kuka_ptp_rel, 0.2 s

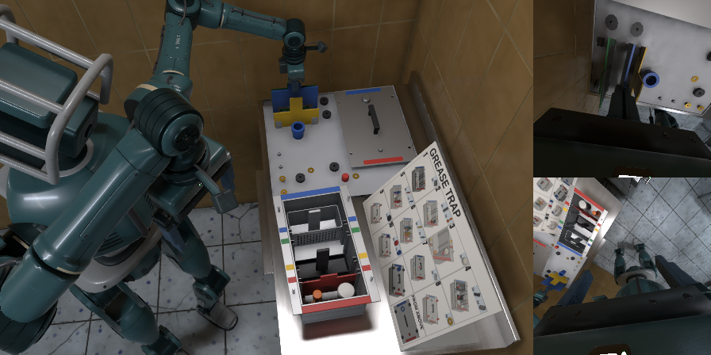R joints 133 3 -79 67 -52 115 -103, 351 29 562, 0 0 -100, 0 -100 0, 110. L joints 73 129 -97 95 97 -69 5, 89 669 154, -3 3 -100, 63 -77 -4, 2. Torso joints 493. Base. Camera 657 -166 1144, -37 42 -83, 82 57 -7

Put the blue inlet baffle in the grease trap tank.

R: PTP_REL {A1 -0.01, A2 -0.11, A3 -0.03, A4 -0.16, A5 -0.04, A6 0.02, A7 -0.07}
L: PTP_REL {A1 -2.18, A2 2.05, A3 7.67, A4 0.72, A5 2.10, A6 -6.00, A7 -0.61}
L: GRIP(0.3)
